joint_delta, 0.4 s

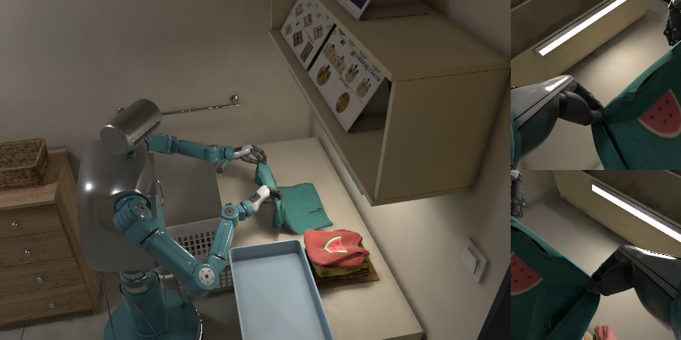R joints 53 37 -62 115 -28 -45 78, 604 -68 199, 78 29 -55, 52 19 83, 0, tips 13 37 126, 18 49 125, 5 49 126. L joints 37 49 -41 117 -22 -29 73, 603 178 198, 79 -28 -55, -52 19 -84, 0, tips 14 -39 125, 21 -50 126, 4 -50 126. Torso joints 261. Base. Camera 270 -1426 1378, 15 79 -60, 98 -21 -3

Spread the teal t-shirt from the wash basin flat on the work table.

R432521480545434475523500t504524491i502488495m500494497 L392504533540429501525501t503478492i498514495m500507496 B500500500
